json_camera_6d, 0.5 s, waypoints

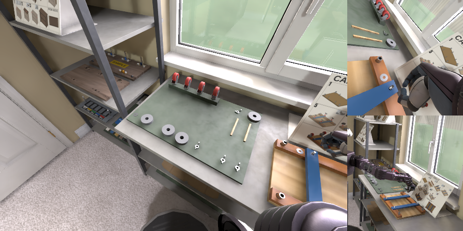R 550 122 507, 0 66 75, -1 -75 66, 0, tips 14 28 91, 16 43 91, 5 37 62, -9 33 56, -18 33 50. Base. Head -15 49. Camera 553, 0 -66 -75
{"arm": {"position": [0.550, 0.122, 0.507], "rotation": [-1.000, 0.006, -0.005, -0.008, -0.754, 0.657], "gripper": 0.000, "thumb": [0.014, 0.028, 0.091], "index": [0.016, 0.043, 0.091], "middle": [0.005, 0.037, 0.062], "ring": [-0.009, 0.033, 0.056], "little": [-0.018, 0.033, 0.050]}, "base": [0.000, 0.000, 0.000], "head": [-0.261, 0.854]}

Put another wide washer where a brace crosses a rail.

{"arm": {"position": [0.504, 0.108, 0.511], "rotation": [-0.967, -0.187, 0.171, 0.253, -0.729, 0.636], "gripper": 0.018, "thumb": [0.014, 0.018, 0.091], "index": [0.014, 0.061, 0.091], "middle": [0.005, 0.037, 0.062], "ring": [-0.009, 0.033, 0.056], "little": [-0.017, 0.033, 0.051]}, "base": [0.000, 0.000, 0.000], "head": [-0.259, 0.854]}
